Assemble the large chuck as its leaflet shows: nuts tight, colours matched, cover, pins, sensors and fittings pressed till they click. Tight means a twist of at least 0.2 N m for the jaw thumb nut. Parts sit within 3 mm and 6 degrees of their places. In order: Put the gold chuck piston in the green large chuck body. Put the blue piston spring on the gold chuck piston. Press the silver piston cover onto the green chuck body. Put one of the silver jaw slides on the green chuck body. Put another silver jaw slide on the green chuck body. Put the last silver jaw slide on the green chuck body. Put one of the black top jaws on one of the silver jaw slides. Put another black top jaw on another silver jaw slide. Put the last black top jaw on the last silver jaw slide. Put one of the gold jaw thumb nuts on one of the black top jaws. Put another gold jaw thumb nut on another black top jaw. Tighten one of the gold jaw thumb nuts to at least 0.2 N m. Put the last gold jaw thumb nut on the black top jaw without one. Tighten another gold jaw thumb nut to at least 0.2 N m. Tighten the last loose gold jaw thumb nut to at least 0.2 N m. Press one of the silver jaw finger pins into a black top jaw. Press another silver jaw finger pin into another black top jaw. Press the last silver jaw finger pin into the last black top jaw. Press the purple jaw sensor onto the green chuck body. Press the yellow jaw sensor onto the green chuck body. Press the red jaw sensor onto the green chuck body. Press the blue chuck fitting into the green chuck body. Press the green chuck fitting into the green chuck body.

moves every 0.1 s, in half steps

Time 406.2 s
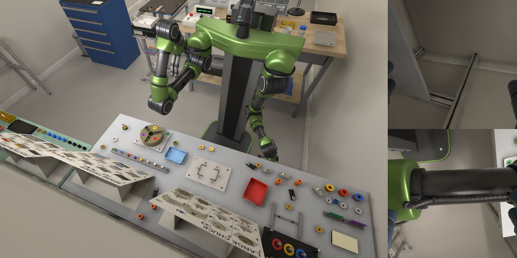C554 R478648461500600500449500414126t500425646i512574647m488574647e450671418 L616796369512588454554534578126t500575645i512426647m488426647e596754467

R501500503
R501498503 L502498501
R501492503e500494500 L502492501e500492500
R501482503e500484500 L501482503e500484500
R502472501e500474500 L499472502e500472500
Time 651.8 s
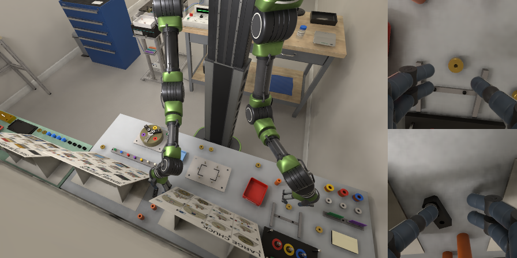C554 R446730325490597476592500461033t500475645i512525646m488525646e470648413 L600717303499600500593501464042t500530646i512471647m488471647e570669394

hold
Rt500498501
hold
hold
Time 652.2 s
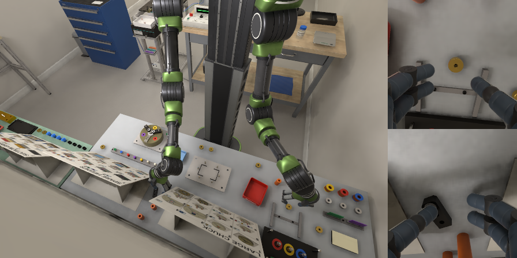C554 R446730325490597476592500461034t500474646i512525646m488525646e470649414 L600717302499600500593501464042t500530646i512471647m488471647e570669394

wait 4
R500500504
R503502508
R505500513
R508500520
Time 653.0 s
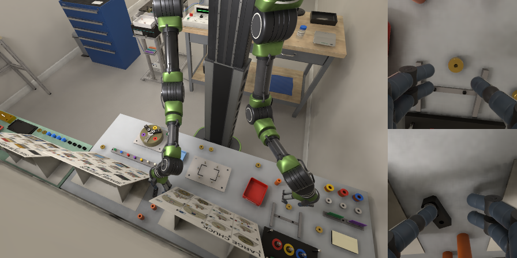C554 R446730325490597476592500461034t500473646i512525646m488525646e470649414 L600717302499600500593501464042t500530646i512471647m488471647e570669394

R509500522
R510500520
R508502520
R508500520t500500499
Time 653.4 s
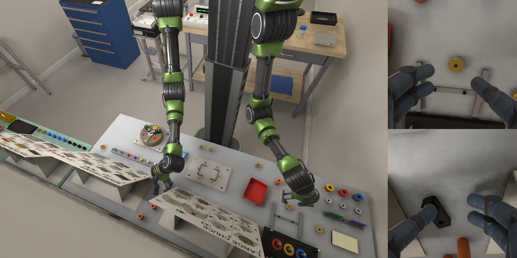C554 R448730328490597476592500461034t500473646i512525646m488525646e470653418 L600717303499600500593501464042t500530646i512471647m488471647e570669394

R508500520
R510500520
R508500520
R508500520
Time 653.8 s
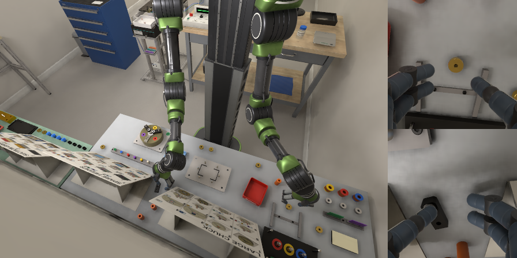C554 R449730331490597476592500461034t500473645i512525646m488525646e471655422 L600717302499600500593501464042t500530646i512471647m488471647e570669394

R508500520
R509500518t500500501
R508502520
R508502520t500501501
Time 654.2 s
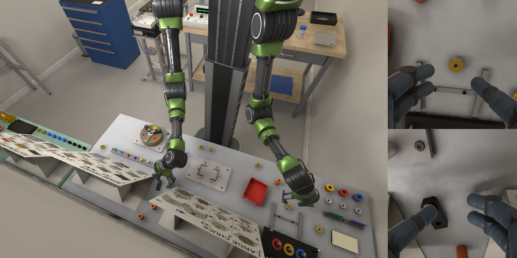C554 R451730334490597476592500461034t500474645i512525646m488525646e472657425 L600717302499600500593501464042t500530646i512471647m488471647e570669394

R508502520
R512502517
R514502513
R516502512
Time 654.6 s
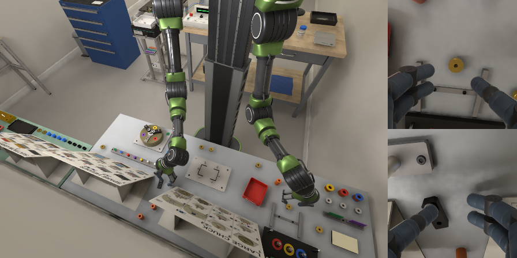C554 R452730336489597476592500461033t500474646i512525646m488525646e472659427 L600717303499600500593501464042t500530646i512471647m488471647e570669394

R517500510t500499500
R517502510
R516500508
R515500510
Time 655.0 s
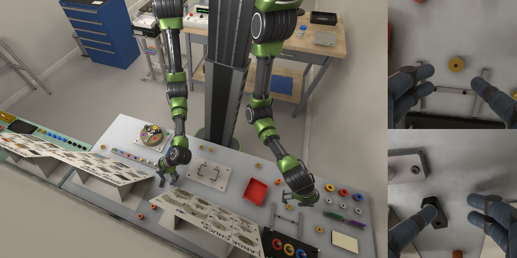C554 R455730337489597476592500461034t500473646i512525646m488525646e473660429 L600717302499600500593501464042t500530646i512471647m488471647e570669394

R515500510
R517502510
R516502508t500501500
R513500506
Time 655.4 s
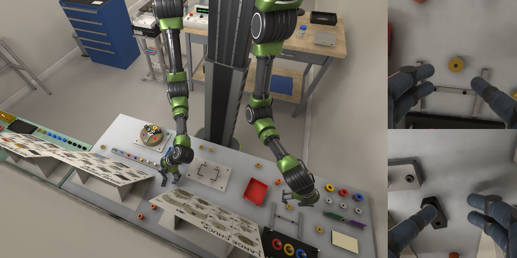C554 R458730338489597476592500461034t500473646i512525646m488525646e474660430 L600717302499600500593501464042t500530646i512471647m488471647e570669394

hold
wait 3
R499498502500500500500
R499496502
R499492502
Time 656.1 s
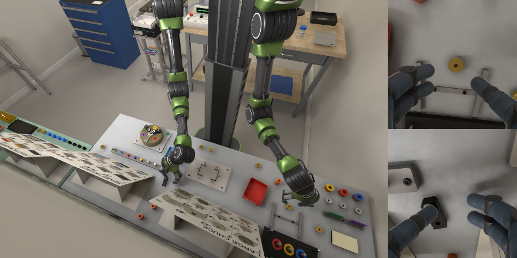C554 R459730339489597477592501461034t500474646i512525646m488525646e474660430 L600717302499600500593501464042t500530646i512471647m488471647e570669394

R499488502
R499486502t500501500i500501500m500501500
R495490502504496497500t500504499i500498500m500498500
R488494501508494497500t500502500
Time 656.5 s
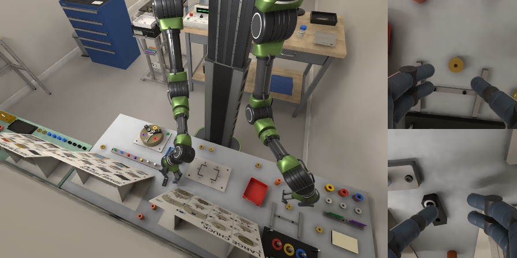C554 R459729339490597477592501462032t500475645i512525646m488525646e474661430 L600717302499600500593501464042t500530646i512471647m488471647e570669394

R485496499511492496500t500503499
R483498499512492494500t500499500
R483498499512490494500
R486498498513490495500
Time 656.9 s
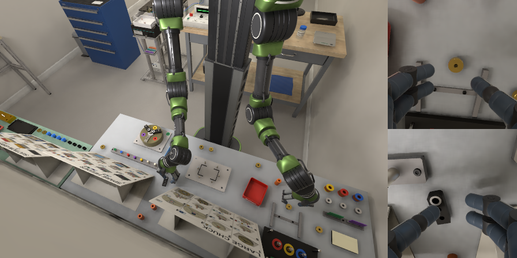C554 R456729338494598483594500466029t500476645i512523646m488523646e473659427 L600717302499600500593501464042t500530646i512471647m488471647e570669394

R486496498513490495500
R484496497513492495500
R483498499513492495500
R483496499511492496500
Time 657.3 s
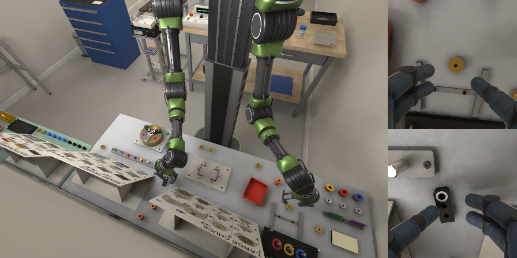C554 R454728337497599490596500471030t500476645i512523646m488523646e471656423 L600717302499600500593501464042t500530646i512471647m488471647e570669394

R485498499512490497500
R485498499513490495500
R486498498513490495500
R489502499
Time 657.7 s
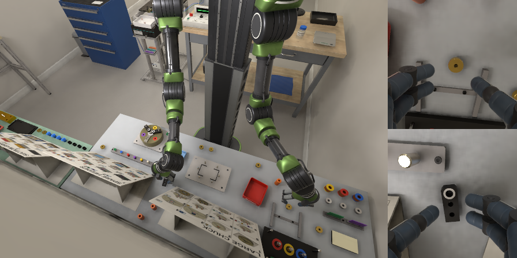C554 R451728337500600498597500476030t500476645i512523646m488523646e470653419 L600717302499600500593501464042t500530646i512471647m488471647e570669394

R494506499
R496510503
R499512502
R498514504
